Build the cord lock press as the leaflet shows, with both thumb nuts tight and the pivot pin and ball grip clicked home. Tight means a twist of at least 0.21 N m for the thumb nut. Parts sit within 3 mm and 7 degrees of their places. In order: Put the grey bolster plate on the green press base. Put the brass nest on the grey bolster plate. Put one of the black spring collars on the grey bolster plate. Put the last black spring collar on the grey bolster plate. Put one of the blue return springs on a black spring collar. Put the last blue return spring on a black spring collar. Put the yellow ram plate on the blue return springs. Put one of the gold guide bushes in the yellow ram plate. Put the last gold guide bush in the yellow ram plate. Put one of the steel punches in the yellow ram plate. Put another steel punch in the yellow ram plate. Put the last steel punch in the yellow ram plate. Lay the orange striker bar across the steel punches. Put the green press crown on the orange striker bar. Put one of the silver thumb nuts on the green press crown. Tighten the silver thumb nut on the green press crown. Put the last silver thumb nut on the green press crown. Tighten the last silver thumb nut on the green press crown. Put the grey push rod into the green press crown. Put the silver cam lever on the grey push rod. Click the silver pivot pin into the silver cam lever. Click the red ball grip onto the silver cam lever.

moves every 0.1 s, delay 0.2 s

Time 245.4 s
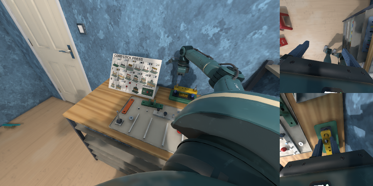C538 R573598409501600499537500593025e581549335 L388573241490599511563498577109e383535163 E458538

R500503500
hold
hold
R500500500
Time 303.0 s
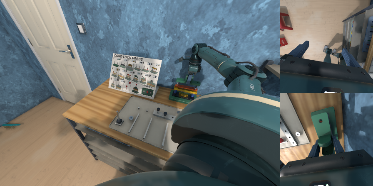C538 R587594403500600499537500593040e591545328 L388573241490599511563498577109e383535163 E458538

R500501500
R500500499
R500499499
hold
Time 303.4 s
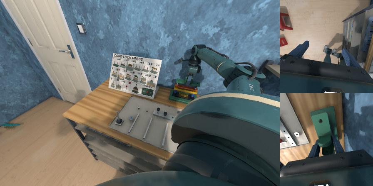C538 R587595403501600499537500593040e590546328 L388573241490599511563498577109e383535163 E458538

R500497500
hold
hold
R500500499
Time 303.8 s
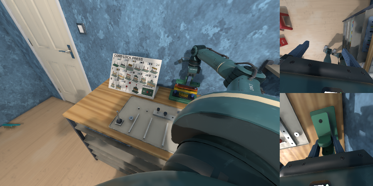C538 R587596403501600499537500593040e591545328 L388573241490599511563498577109e383535163 E458538

R500503499
R500505499
R499505499
R499504499
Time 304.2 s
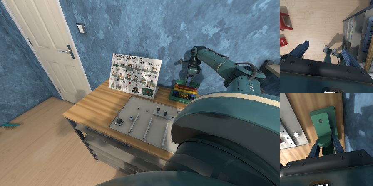C538 R587597403501600499537500593040e591546328 L388573241490599511563498577109e383535163 E458538

R499503499
R500501499
hold
hold
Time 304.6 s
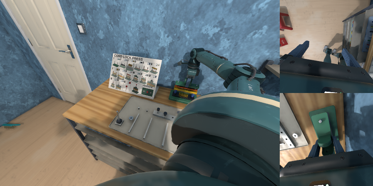C538 R587600403501600499537500593040e591546328 L388573241490599511563498577109e383535163 E458538

R500500500500500500514
hold
hold
hold
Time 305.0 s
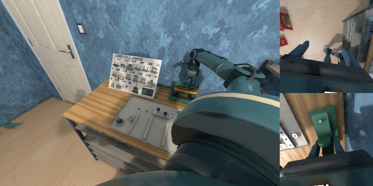C538 R587600403501600500537500593049e591546328 L388573241490599511563498577109e383535163 E458538

hold
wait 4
R500501500
hold
hold
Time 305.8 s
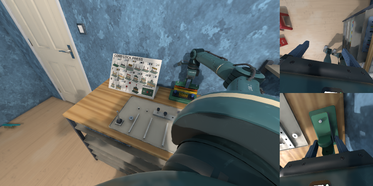C538 R587600403501600499537500593054e591546328 L388573241490599511563498577109e383535163 E458538

hold
R500494500
R500488500
R501481500
R501476500
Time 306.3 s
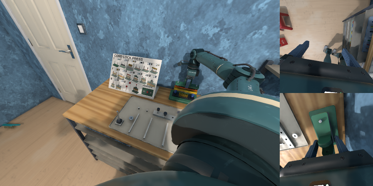C538 R587600403501600499537500593054e591546328 L388573241490599511563498577109e383535163 E458538

R501471500
R499468498500500500486
R494474489
R488484477e521445477
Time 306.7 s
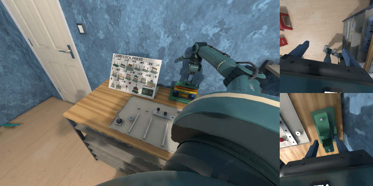C538 R587588403501600500537500593053e590545329 L388573241490599511563498577109e383535163 E458538

R483495465
R481504459
R482516460
R484525465
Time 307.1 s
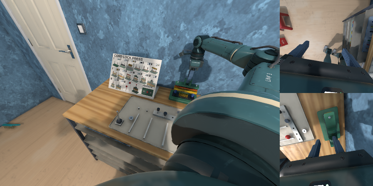C538 R583582395502600500536499593040e596527322 L388573241490599511563498577109e383535163 E458538

R486532468
R487535470
R488535472
R488534473
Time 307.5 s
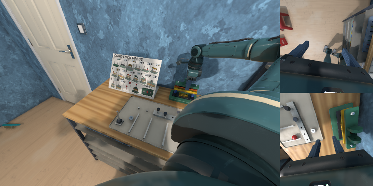C538 R575594378502600500537500593040e600516312 L388573241490599511563498577109e383535163 E458538

R488531474
R489527477
R492524483
R494522488
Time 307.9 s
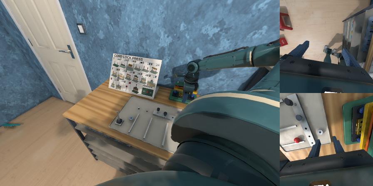C538 R570607367501600500537500593040e600515312 L388573241490599511563498577109e383535163 E458538

R496522494
R498521498
R500520500
R500518500
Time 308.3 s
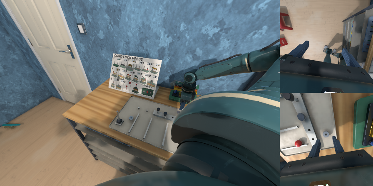C538 R568617363501600500537500593040e600518314 L388573241490599511563498577109e383535163 E458538

R500515500
R500513500
R500512500
R500512500
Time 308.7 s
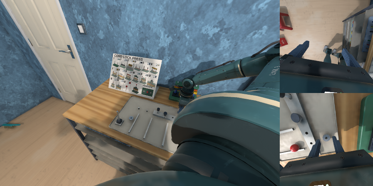C538 R568624363501600499537500593040e599521316 L388573241490599511563498577109e383535163 E458538

R500510500
R500508500
R500505500
hold
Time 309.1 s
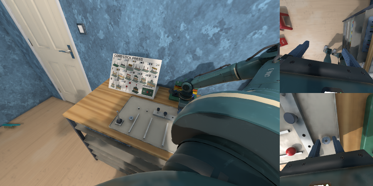C538 R568629363501600499537500593040e598524318 L388573241490599511563498577109e383535163 E458538

hold
hold
R500499501500500500460
hold
hold
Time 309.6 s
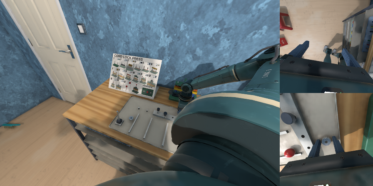C538 R568630363501600499537500593039e598525318 L388573241490599511563498577109e383535163 E458538

hold
hold
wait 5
R500495500
R501490500
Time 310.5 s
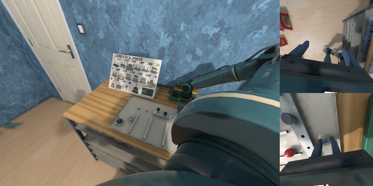C538 R568630363501600499537500593027e598525318 L388573241490599511563498577109e383535163 E458538

R502483501
R502477501
R504473503500498501500
R508471506500496500500
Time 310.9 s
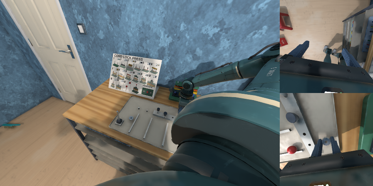C538 R569623363501600500537500593027e599521316 L388573241490599511563498577109e383535163 E458538

R515468511500493500500
R521466515500490500500
R523465518500489500500
R523464519500488500500
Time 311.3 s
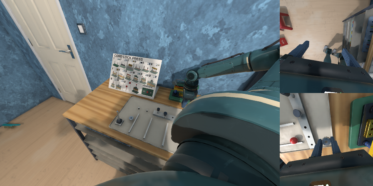C538 R574610368501600500528500596027e600515311 L388573241490599511563498577109e383535163 E458538

R524465520500488500500
R524466519500488500500
R524467519500489500500
R524470520500489499500
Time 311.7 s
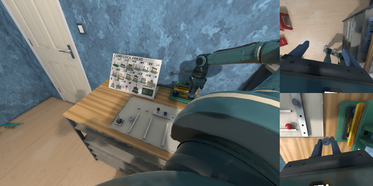C538 R584595377500600500510500599027e602513308 L388573241490599511563498577109e383535163 E458538

R523478524500489499500
R522487529500490500500
R519495529500492500500
R516499527500493499500
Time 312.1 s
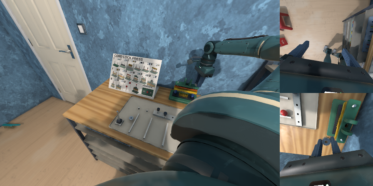C538 R593585385501600500497500600027e601516310 L388573241490599511563498577109e383535163 E458538

R513500522501495499500
R511500518501496499500
R508500513501497500500
R505501508500498500500
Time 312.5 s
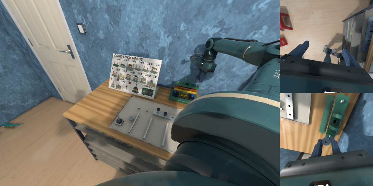C538 R599585396501600500488500599027e598525319 L388573241490599511563498577109e383535163 E458538

hold
hold
R500499500
hold
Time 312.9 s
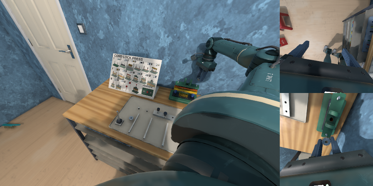C538 R601585399501600500485500599027e597530322 L388573241490599511563498577109e383535163 E458538

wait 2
R500503501
R500507501
R500512501
R500513500
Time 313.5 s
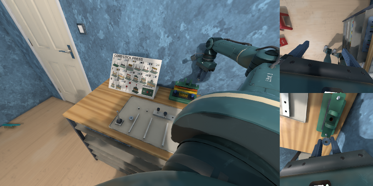C538 R601586399501600500485500599027e596530322 L388573241490599511563498577109e383535163 E458538

R500513500
R500511500
R500509500
R500506500
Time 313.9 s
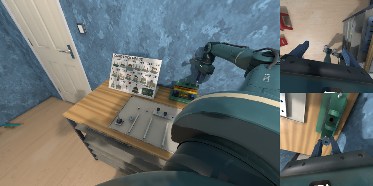C538 R601592399501600500485500599027e596532323 L388573241490599511563498577109e383535163 E458538

R500505499
R500504499
R500503500
R500503500
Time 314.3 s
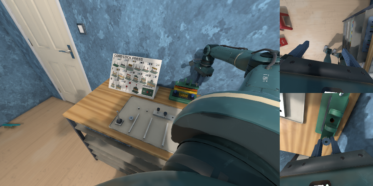C538 R601594399501600500485500599027e596532323 L388573241490599511563498577109e383535163 E458538

hold
R500501500
hold
hold
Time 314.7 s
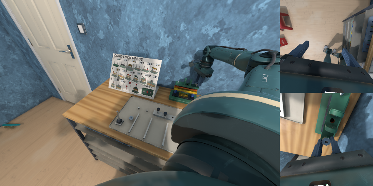C538 R601595399501600500485500599027e596532323 L388573241490599511563498577109e383535163 E458538

hold
R500501500
R501502500500502500500
R501502500500511500500
R501500500500522500500
R500500500500535500500
R500500500500546500500
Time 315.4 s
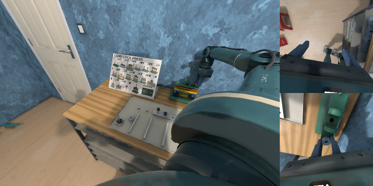C538 R601595399501600500491500600027e596532323 L388573241490599511563498577109e383535163 E458538

R500500501500552500500
R500500501500553500500
R500500500500553500500
R500500500500552500500
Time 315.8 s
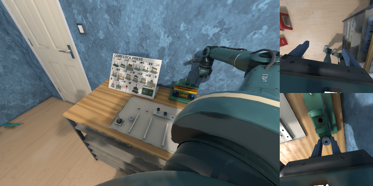C538 R601595397501600499550500587027e596532323 L388573241490599511563498577109e383535163 E458538

R500500500500552500500
R500500500500552500500
R500500500500552500500
R500500500500552500500
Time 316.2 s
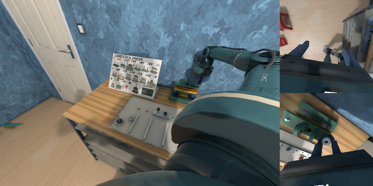C538 R600595395500600499596500528027e596532323 L388573241490599511563498577109e383535163 E458538

R500499500500553501500
R500499500500553501500
R500500500500552500500
R500500500500552500500
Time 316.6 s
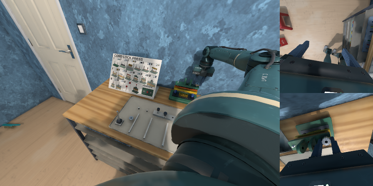C538 R598595394499600499584500446027e596531323 L388573241490599511563498577109e383535163 E458538

R500500500500553500500
R500500500500553500500
R500499500501553500500e500494500
R500499500501553500500
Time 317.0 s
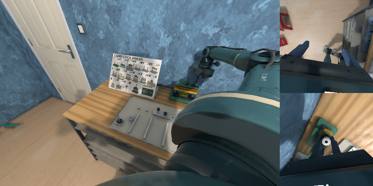C538 R596596396499600500524500403027e596531323 L388573241490599511563498577109e383535163 E458538

R500499500500552500500
R500499501500550500500
R501499500501542500500
R501499500501531500500
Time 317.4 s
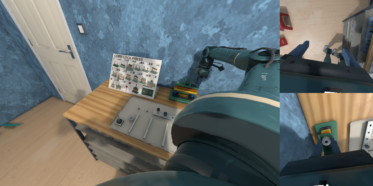C538 R595596397499600501459500409027e596531323 L388573241490599511563498577109e383536163 E458538

R501499500500517500500
hold
hold
R501499500500500500514
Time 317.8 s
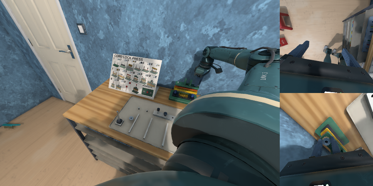C538 R596596399499600501422500438027e596530323 L388573241490599511563498577109e383535163 E458538

R501499500500500500507
hold
R499501500
R499501500500498500500
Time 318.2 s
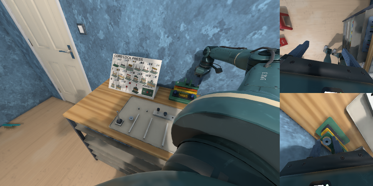C538 R596595399499600501422500438034e596530323 L388573241490599511563498577109e383536163 E458538

R499500500500489500500
R500500500500478500500
R500500500500464500500
R500500500500454500500
